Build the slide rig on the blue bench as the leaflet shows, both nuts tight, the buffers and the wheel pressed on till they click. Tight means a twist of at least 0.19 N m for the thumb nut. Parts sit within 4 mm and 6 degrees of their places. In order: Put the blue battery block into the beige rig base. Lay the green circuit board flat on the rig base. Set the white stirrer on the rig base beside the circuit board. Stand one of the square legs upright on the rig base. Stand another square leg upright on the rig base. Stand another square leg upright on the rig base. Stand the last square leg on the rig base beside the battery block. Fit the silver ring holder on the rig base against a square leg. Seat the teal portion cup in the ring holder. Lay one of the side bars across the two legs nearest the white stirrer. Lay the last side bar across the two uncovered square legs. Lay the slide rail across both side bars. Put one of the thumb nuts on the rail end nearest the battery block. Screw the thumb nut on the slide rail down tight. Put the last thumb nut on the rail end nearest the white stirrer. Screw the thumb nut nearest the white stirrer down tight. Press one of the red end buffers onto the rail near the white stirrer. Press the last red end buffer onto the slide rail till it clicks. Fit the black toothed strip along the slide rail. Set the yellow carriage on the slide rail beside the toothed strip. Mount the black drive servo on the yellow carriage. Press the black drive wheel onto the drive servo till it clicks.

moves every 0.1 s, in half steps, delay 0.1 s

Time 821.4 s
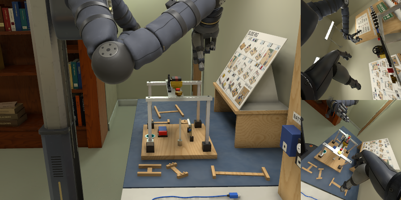C518 R534539469500600500501500600070t515488623i516601625m506544574r490540566l478539560e477527411 L499543550600500499501542591094t515507624i524399625m506399625r490460566l479461559e475526646

hold
hold
hold
hold
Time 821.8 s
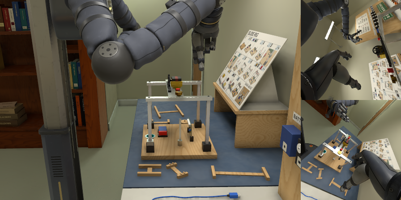C518 R534539469500600500501500600070t515488623i516601625m506544574r490540566l478539560e477527411 L499543550600500499501542591094t515507624i524399625m506399625r490460566l479461559e475526646

done
